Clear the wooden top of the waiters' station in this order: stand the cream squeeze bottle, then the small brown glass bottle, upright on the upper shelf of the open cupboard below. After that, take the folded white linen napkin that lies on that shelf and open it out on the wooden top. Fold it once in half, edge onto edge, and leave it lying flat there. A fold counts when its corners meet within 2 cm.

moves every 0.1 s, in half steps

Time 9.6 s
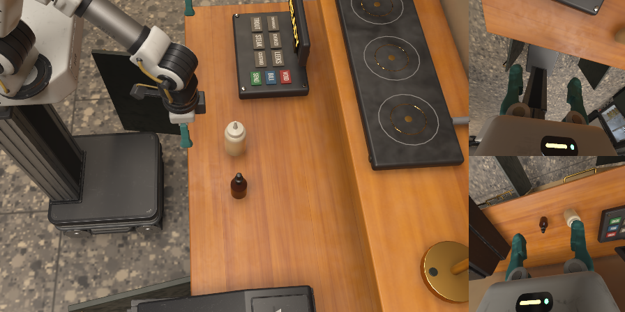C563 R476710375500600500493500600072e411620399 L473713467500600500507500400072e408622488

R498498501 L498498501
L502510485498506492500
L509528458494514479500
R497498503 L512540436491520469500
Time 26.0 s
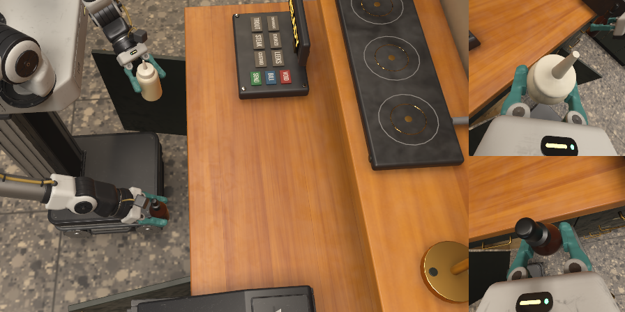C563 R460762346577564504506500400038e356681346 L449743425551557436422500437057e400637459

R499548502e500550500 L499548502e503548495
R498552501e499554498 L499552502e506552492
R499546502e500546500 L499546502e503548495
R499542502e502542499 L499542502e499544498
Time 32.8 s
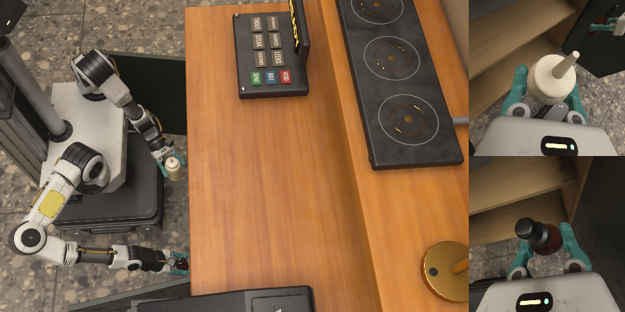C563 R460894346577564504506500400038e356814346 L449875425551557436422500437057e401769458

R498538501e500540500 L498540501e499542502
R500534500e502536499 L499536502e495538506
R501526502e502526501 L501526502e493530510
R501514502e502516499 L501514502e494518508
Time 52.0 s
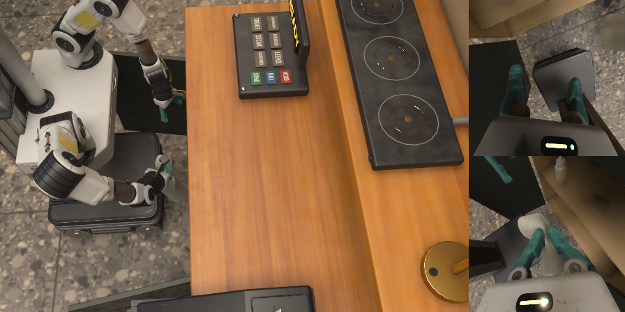C563 R447835411524564573595500469002e404732358 L446849472515598491448500415072e420723481

R498454501e500456500 L498454501e500456500
R498456501e502456499 L498454501e500456500
R498454501e500456500 L499454502e500456500
R499456502e501458498 L499458502e501458498
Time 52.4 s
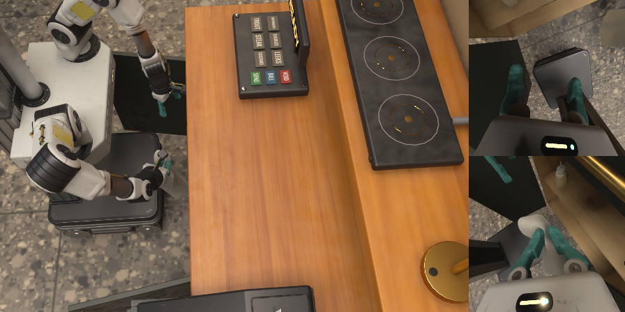C563 R447826411524564573595500469002e404723358 L446840472515598491448500415072e420714481

R498454501e500456500 L498456501e500456500
R498454501e500456500 L498454501e500456500
R498454501e500456500 L498454501e500456500
R499452502e500456500 L499452502e499454502
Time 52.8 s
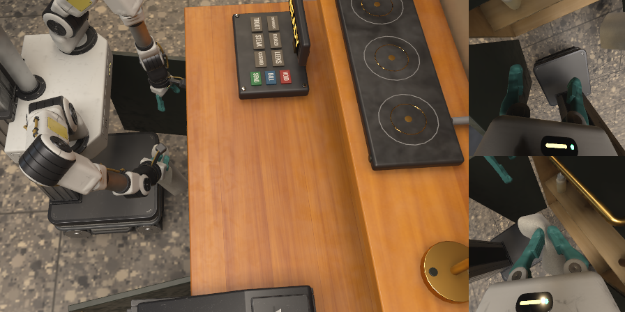C563 R447817411524564573595500469002e404714358 L446831472515598491448500415072e420705481

R499454502e500456500 L500454500e500456500
R499454502e500456500 L498456501e500456500
R498456501e500458500 L498458501e502458499
R498454501e500456500 L499454502e500456500
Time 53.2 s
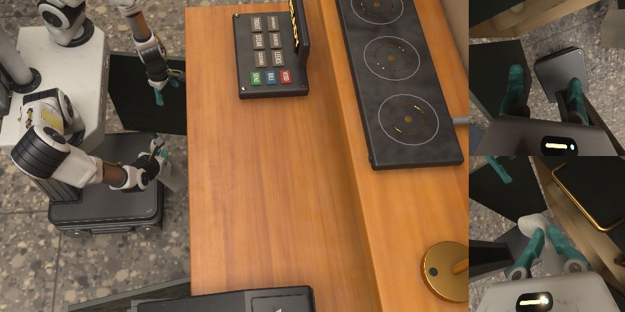C563 R447808411524564573595500469002e404705358 L446822472515598491448500415072e420696481

R498454501e502458499 L499454502e499456498
R499452502e500456500 L499452502e500454500
R499454502e501458498 L498456501e501456498
R498460501e503462495 L498460501e504460493
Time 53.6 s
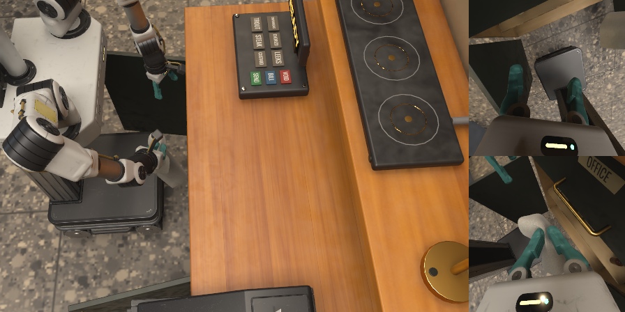C563 R447799411524564573595500469002e404696358 L446813472515598491448500415072e420686481

R498466501e504468493 L498466501e506466486
R498472501e503474495 L498474501e503474489
R499480502e502482499 L499480502e501482496
R499486502e501488502 L499486502e498488501
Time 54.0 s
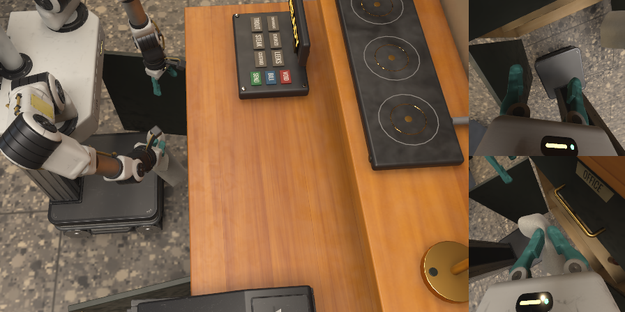C563 R447794411524564573595500469002e405690357 L446808472515598491448500415072e421681479

Le499494502
hold
hold
hold
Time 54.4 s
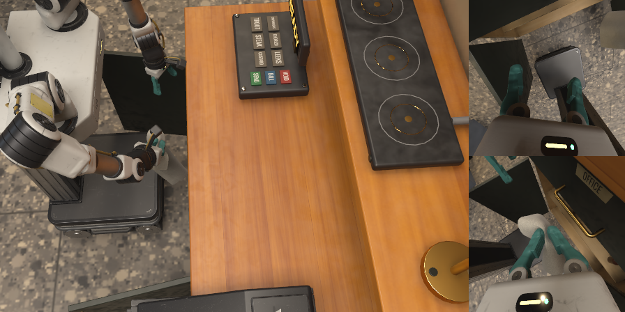C563 R447794411524564573595500469002e405690357 L446808472515598491448500415072e421680479

hold
hold
R498496501
R498490501e500494500 L498492501e500492500
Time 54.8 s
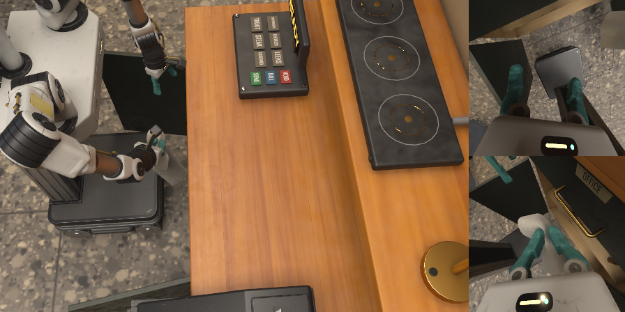C563 R447794410524564573595500469002e405690357 L446807472515598491448500415072e421680479

R498482501e500484500 L498482501e500482500
R497470503e501474498 L499470502e500472500
R497460503e500462500 L499460502e500462500
R499450502e499452502 L499450502e497452505
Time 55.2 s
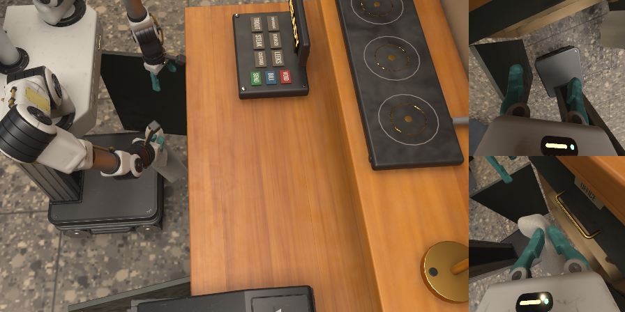C563 R447787411524564573595500469002e405684357 L446801472515598491448500415072e421675479

R498442501e498446507 L496442501e494446514
R498444501e498446507 L496444501e496448514
R498450501e501452502 L499450502e500452506
R499454502e502458499 L499456502e502458499
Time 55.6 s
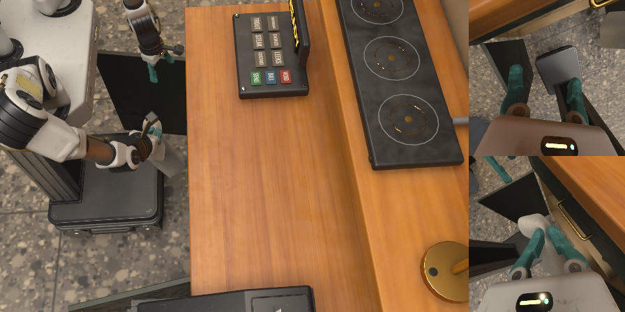C563 R447776410524564573595500469002e404673358 L446790472515598491448500415072e420664481

R499454502e500456500 L498456501e502458499
R496454501e500456500 L498454501e500456500
R496456501e501458498 L499456502e501456498
R497456503e501458498 L499456502e501456498
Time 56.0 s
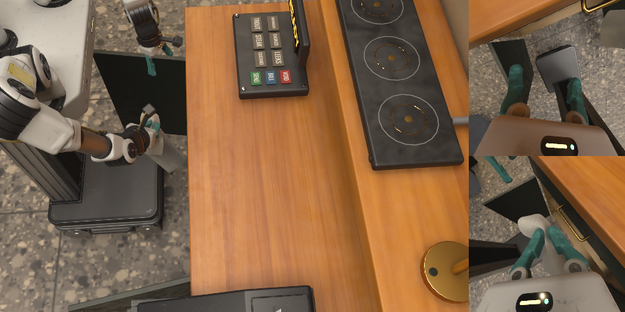C563 R447768410524564573595500469002e404664358 L446781472515598491448500415072e420655481

R499452502e500454500 L498454501e500454500
R499450502e501454502 L498452501e499454502
R498452501e500454500 L499452502e499454502
R497454503e500456500 L499454502e500456500
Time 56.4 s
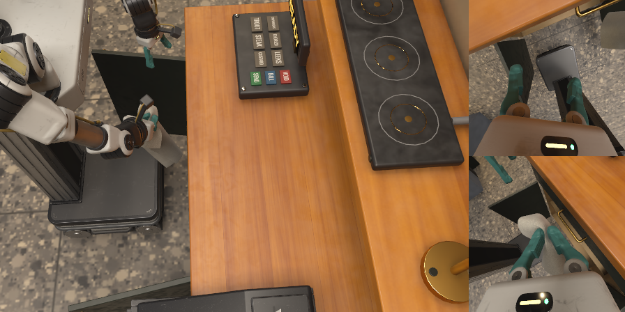C563 R447758410524564573595500469002e404655358 L446772472515598491448500415072e420646481

R496456501e501458498 L499456502e501458498
R499452502e500456500 L498454501e500454500
R498452501e500456500 L498454501e500454500
R499454502e500458500 L496454501e499456498
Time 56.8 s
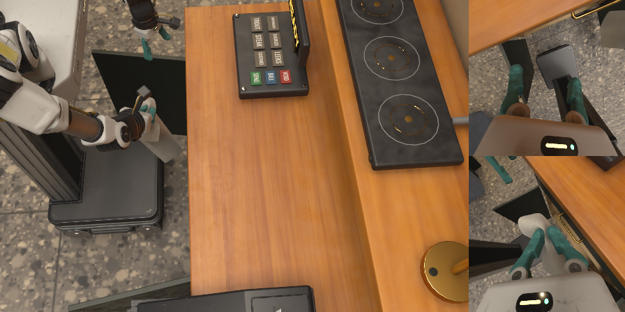C563 R447749410524564573595500469002e404646358 L446763472515598491448500415072e420637481

R497456503e502458499 L497456503e499456498
R497460503e503462497 L499460502e503460495
R496468501e504470491 L499468502e506468486
R498478501e504482493 L498480501e504478486
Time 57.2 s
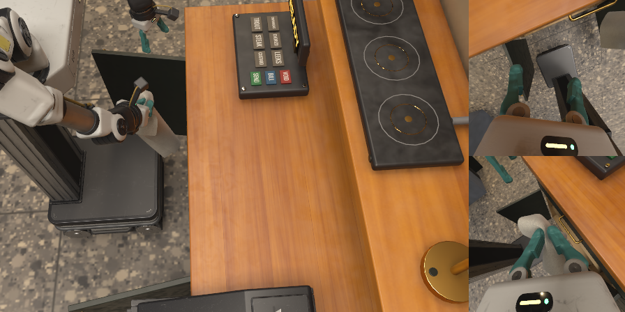C563 R447742411524564573595500469002e405638357 L446755472515598491448500415072e421628480

hold
L496496501
hold
hold
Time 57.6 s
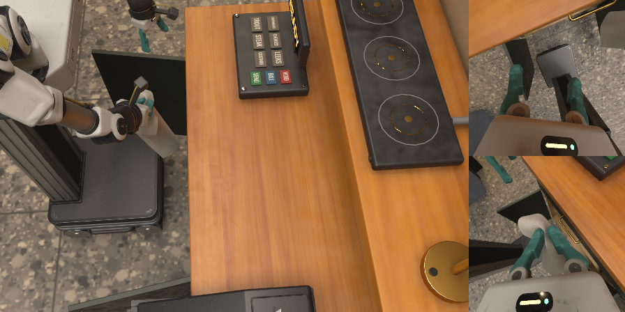C563 R447741410524564573595500469002e405637357 L446755472515598491448500415072e421627479

hold
hold
hold
hold
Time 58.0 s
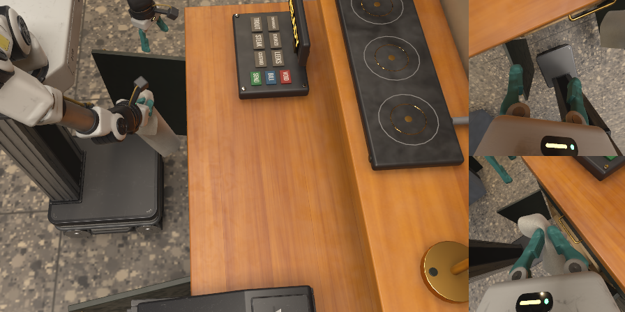C563 R447741410524564573595500469002e405637357 L446755472515598491448500415072e421627479

hold
R524464503500516500500
R549430504500530500500
R562414507500538500500
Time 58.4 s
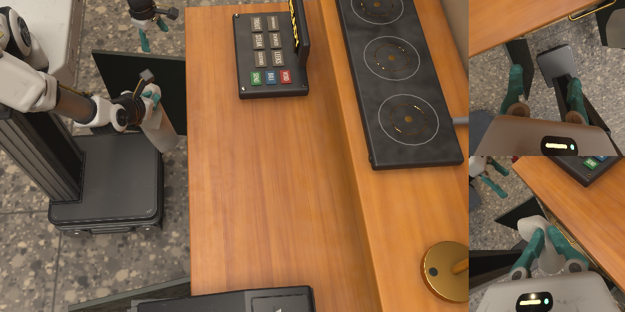C563 R454733411533565569590500457002e402632360 L446755472515598491448500415072e421627479

R561420509501540498500
R562432511501542498500
R558448512501540498500
R552464514502536499500
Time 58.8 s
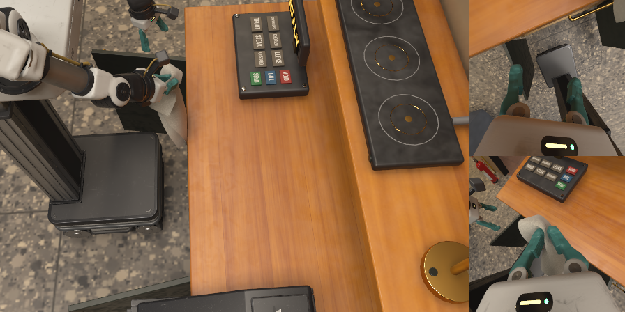C563 R467720413551564557575500434002e396624366 L446755472515598491448500415072e421627479

R543478512502530499500e489524468
R537484514500528500500e508508493
R539486518500532500500e540466557
R547484519500536500500e556442606
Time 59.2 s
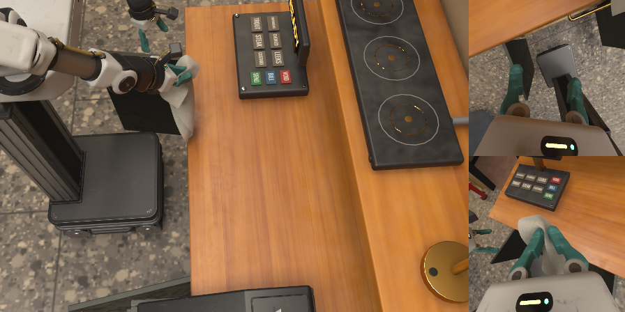C563 R474718415559565548562501422002e399624367 L446755471515598491448500415072e421627479

R556480521499540498500e554446620
R556478521499540496500e539464603
R544482514498534499500e526478582
R530486510498526499500e516486562
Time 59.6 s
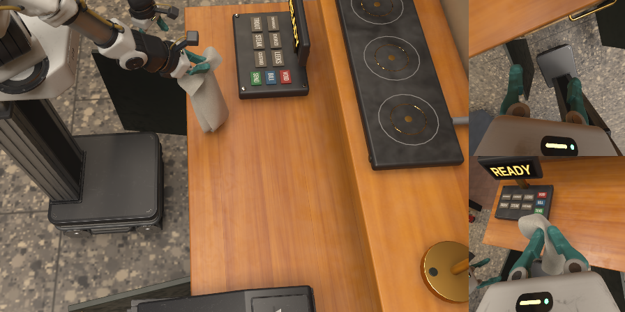C563 R486715419570565529538500407002e407617387 L446755472515598491448500415072e421627479

R523490508499520498500e515490558 L498498499
R521492508500520500500e513490573
R521494508498518501500e509490587
R521490508498516501500e503494589
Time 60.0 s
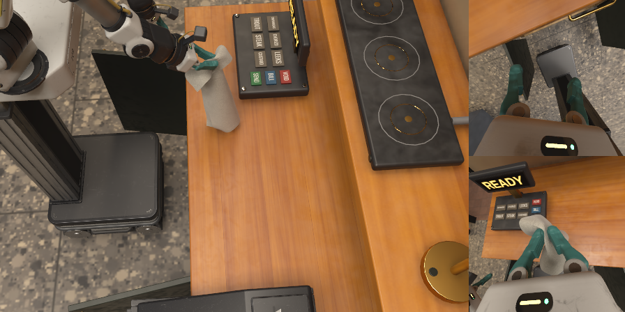C563 R490714421573565520526500403002e410615401 L446755472515598491448500415072e421627479

R519490507500516500500e502500585
R518490505499518498500e499504582
R518492503499518498500e498508580
R522498496499516498500e504514572
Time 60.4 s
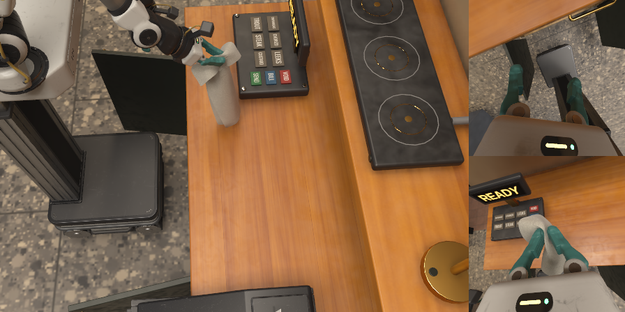C563 R495713422576564512515501401002e410615418 L446755472515598491448500415072e421627479

R526510482498518499500e519522559
R524528460498514499500e536528544
R513544438498508501500e552534520 L498500501500500500476
R504556422 L504500484499496498500
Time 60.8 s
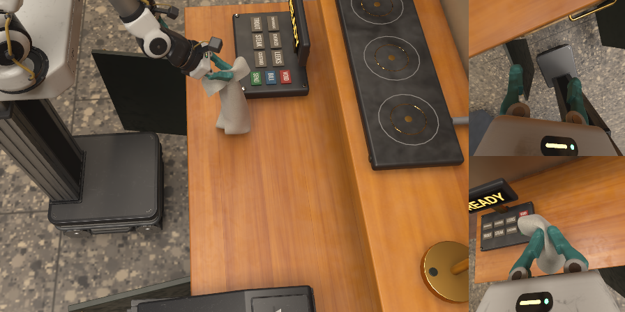C563 R499719413576564505507500400002e416620426 L446755472515598491448500415072e421627479

R503560418 L512502461498490494500
R501562418 L517502443497484490500
R500564421 L518504441497482488500
R500566423501500502500 L518504441497482488500
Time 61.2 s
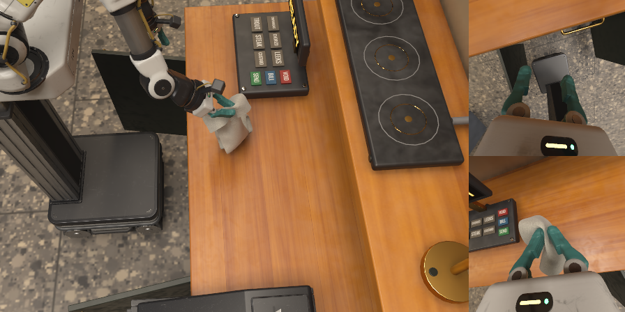C563 R500731398576565505507500400002e430630423 L449756462521597491456501410048e418630469

R501568427500500506500 L519504442497482488500
R500570429499500511500 L519502444497482490500
R499572432498500513500 L517502445497482490500
R499572434498500513500 L517502443495484489500
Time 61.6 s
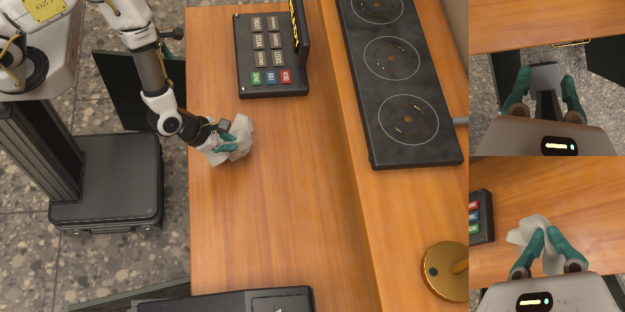C563 R501748382571570505507500400002e442643415 L454757449530595492470502405048e413633458

R499574434500502513500e536568460 L519504442495484489500
R498572436500502513500e530568460 L519504442497482488500
R499566440499500511500e524564460 L519502442497482488500
R501558446498500509500e515552450 L519502444497482488500
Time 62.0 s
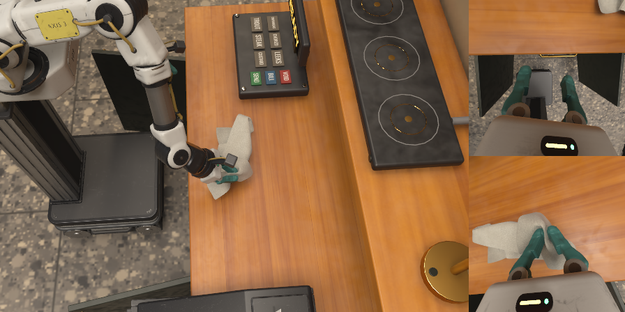C563 R502763368565576505507501400002e448656406 L459758437538592494482501402048e406638449

R500550450e508546441 L519502444497484490500
R501542452e503542447 L513502459498488492500
R500538456 L505500480
R499526469
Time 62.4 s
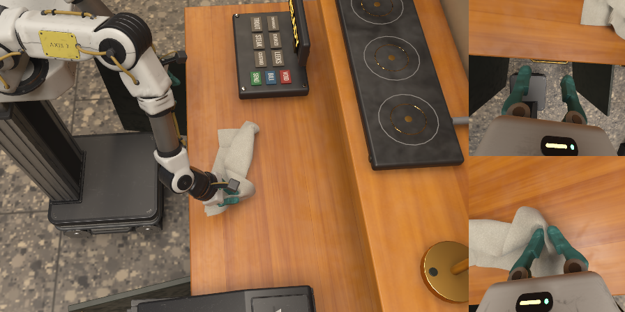C563 R502772359564577505507501400002e449666396 L461758429542591496489500401048e402643443

R499510488
hold
L497498503
hold
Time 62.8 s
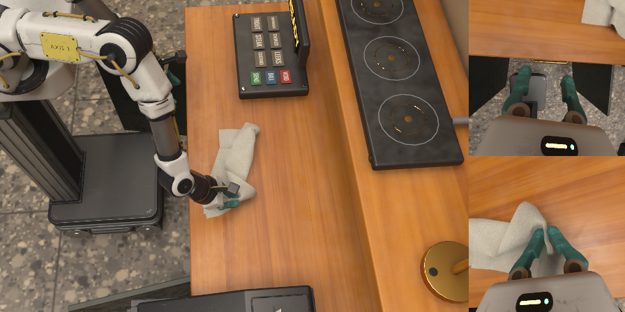C563 R502773358564577505507500400002e449668394 L461758430542591496489500401048e402643443

hold
hold
L497498503
L497498505
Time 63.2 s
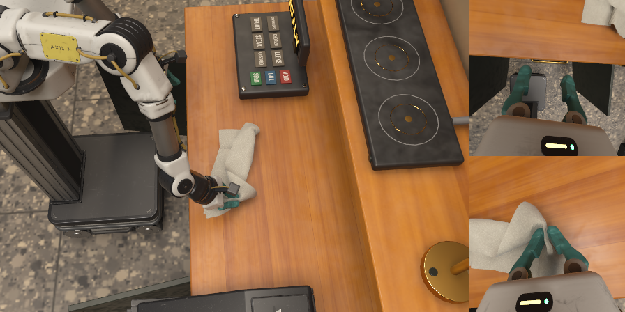C563 R502773358564577505507500400002e449668394 L461758430542591496489500401048e402643443

hold
hold
hold
R499500502
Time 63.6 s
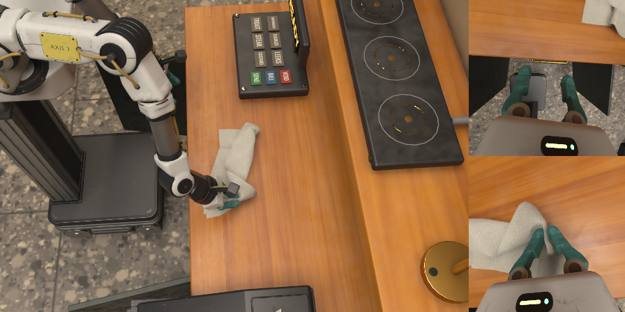C563 R502773358564577504507500400002e449668394 L461758430542591496489500401048e402643443

R499504502
R497508503
R496510501
R497510503
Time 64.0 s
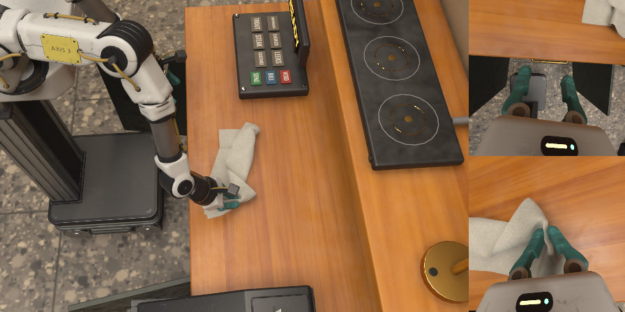C563 R502775358564577505507500400002e450669394 L461758430542591496489500401048e402643443

R499510502
R499498502
hold
hold
